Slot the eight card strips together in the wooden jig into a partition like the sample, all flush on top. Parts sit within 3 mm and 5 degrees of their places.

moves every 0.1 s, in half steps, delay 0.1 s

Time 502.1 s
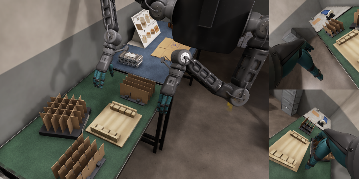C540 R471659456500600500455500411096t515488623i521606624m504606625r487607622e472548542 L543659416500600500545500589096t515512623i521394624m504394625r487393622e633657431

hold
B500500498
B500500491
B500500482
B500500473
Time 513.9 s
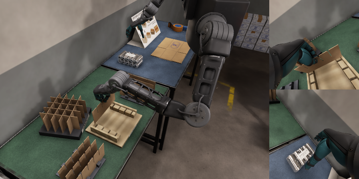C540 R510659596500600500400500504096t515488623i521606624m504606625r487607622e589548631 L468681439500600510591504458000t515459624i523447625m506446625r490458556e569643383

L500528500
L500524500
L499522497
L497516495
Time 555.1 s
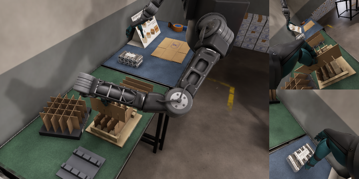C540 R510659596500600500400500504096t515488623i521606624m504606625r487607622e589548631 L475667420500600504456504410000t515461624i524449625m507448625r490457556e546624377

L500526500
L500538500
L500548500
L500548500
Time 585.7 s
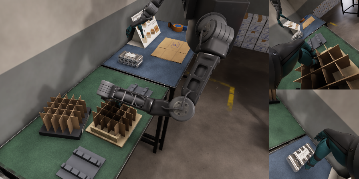C540 R510659596500600500400500504096t515488623i521606624m504606625r487607622e589548631 L489694447500600507459506409000t515461624i524449626m506448625r490458556e555640386

Lt501491497i498504499m500505498r500499500
L500498500t500497499i499501499m500502499
Lt500501500i500499500m500499500r500501500
Lt500503500i501495500m500497500r500501500
Lt500505500i501495500m500495500
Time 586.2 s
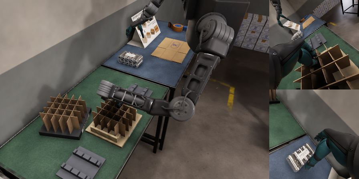C540 R510659596500600500400500504096t515488623i521606624m504606625r487607622e589548631 L489694447500600507459506409001t514463625i524447626m506447625r490458556e555640386

Lt500507500i500491500m500492500r500501504
Lt501503500r500501506
L500492500i499496500r500500507
L500476500r500501506
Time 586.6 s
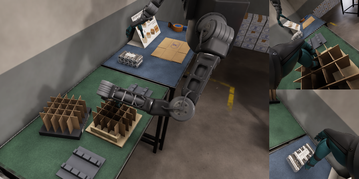C540 R510659596500600500400500504096t515488623i521606624m504606625r487607622e589548631 L489693447500600507459506409014t515468624i524439626m506439625r490459562e555640386

L500452500t500509500i500490500m500490500
L504426501t500521500i500479500m500479500
L511410504t500532500i500472500m500471500r500500501
L520406509t500528500i500473500m500473500
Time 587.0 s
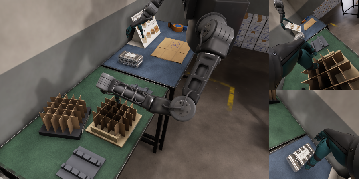C540 R510659596500600500400500504096t515488623i521606624m504606625r487607622e589548631 L490679448500600507459506409054t515487625i524419626m506419626r490460565e555637383

L526416511
L526436511
L519456506
L511474506
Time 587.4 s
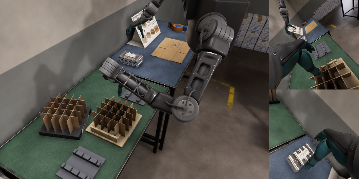C540 R510659596500600500400500504096t515488623i521606624m504606625r487607622e589548631 L495664450500600506459506409088t515505625i524402626m506402626r490460566e555634379

L505488504
hold
hold
L500500500
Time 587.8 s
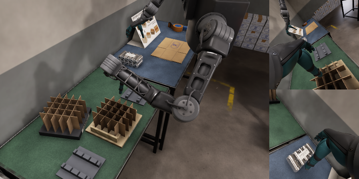C540 R510659596500600500400500504096t515488623i521606624m504606625r487607622e589548631 L496663450500600506459506409088t515505625i524402626m506402626r490460566e555633379

hold
hold
hold
hold
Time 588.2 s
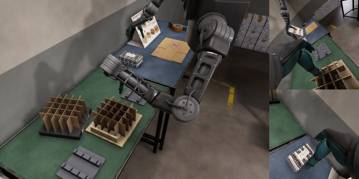C540 R510659596500600500400500504096t515488623i521606624m504606625r487607622e589548631 L496663450500600507459506409088t515505625i524402626m506402626r490460566e555633379

hold
hold
hold
hold
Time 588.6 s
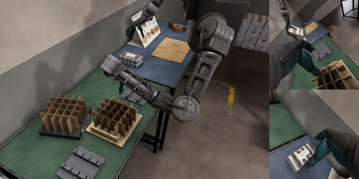C540 R510659596500600500400500504096t515488623i521606624m504606625r487607622e589548631 L496663450500600507459506409088t515505625i524402626m506402626r490460566e555633379

done
